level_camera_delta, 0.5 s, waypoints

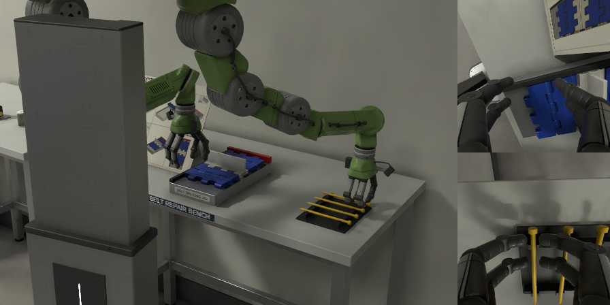R 390 777 1656, 0 100 0, -56 0 -83, 15, tips 18 -16 130, 18 15 131, -18 15 130, -18 -15 131. L -123 704 1814, 0 100 1, 77 0 64, 60, tips 18 38 146, 18 -38 147, -18 -44 147, -18 60 147. Base. Camera 795, 0 35 94, 100 -1 0

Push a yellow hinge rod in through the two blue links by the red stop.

R500500500500500500489t500506500i500495500m500495500r500505500 L500500500500500500499t500500500i500500501m500500500r500500500 B500500500
